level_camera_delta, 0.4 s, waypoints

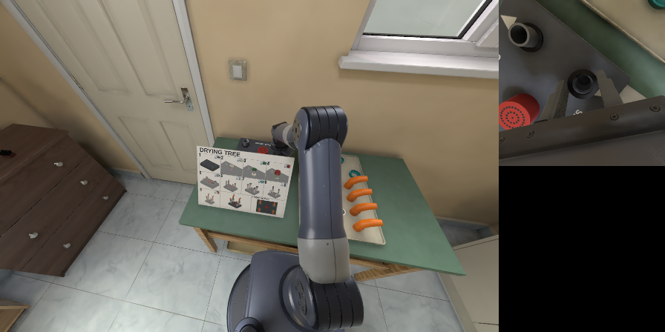R 178 665 593, 20 97 16, 65 0 -76, 43. Base. Head 10 51. Camera 769, 0 77 63, 100 0 0

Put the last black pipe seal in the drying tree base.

R500525500500500500494 B500500500
